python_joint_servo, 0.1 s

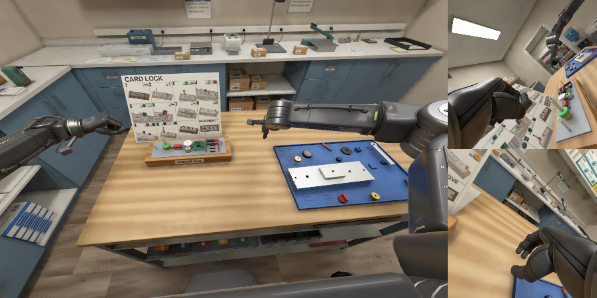R joints 99 47 -110 106 49 -69 89, 584 -211 125, 7 -2 -100, 95 -29 7, 20, tips 13 23 105, 20 56 105, 5 55 106, -8 34 56, -18 33 50. L joints 79 59 -93 56 -3 68 75, 598 320 171, 29 -62 -73, -24 69 -68, 0, tips 29 -54 85, 17 -35 54, 4 -34 54, -8 -32 49, -19 -32 46. Torso joints 785. Base. Head -5 48. Camera 133 -6 553, 66 -6 -75, -9 -100 0
right.servo_j([1.721, 0.821, -1.920, 1.856, 0.851, -1.205, 1.557])
right.gripper.move(0.020)
right.move_thumb(0.013, 0.023, 0.105)
right.move_index(0.020, 0.056, 0.105)
right.move_middle(0.005, 0.055, 0.106)
right.move_ring(-0.008, 0.034, 0.056)
right.move_little(-0.018, 0.033, 0.050)
left.servo_j([1.372, 1.026, -1.631, 0.980, -0.048, 1.195, 1.314])
left.gripper.move(0.000)
left.move_thumb(0.029, -0.054, 0.085)
left.move_index(0.017, -0.035, 0.054)
left.move_middle(0.004, -0.034, 0.054)
left.move_ring(-0.008, -0.032, 0.049)
left.move_little(-0.019, -0.032, 0.046)
torso.move(0.785)
base.move(0.000, 0.000, 0.000)
head.move(-0.086, 0.838)

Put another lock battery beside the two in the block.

right.servo_j([1.755, 0.967, -1.953, 1.889, 0.859, -1.201, 1.532])
right.move_middle(0.005, 0.056, 0.106)
right.move_ring(-0.008, 0.034, 0.055)
left.servo_j([1.380, 1.029, -1.631, 0.985, -0.051, 1.193, 1.322])
left.move_thumb(0.029, -0.055, 0.085)
left.move_index(0.017, -0.035, 0.053)
left.move_ring(-0.008, -0.032, 0.050)
left.move_little(-0.018, -0.031, 0.046)
torso.move(0.781)
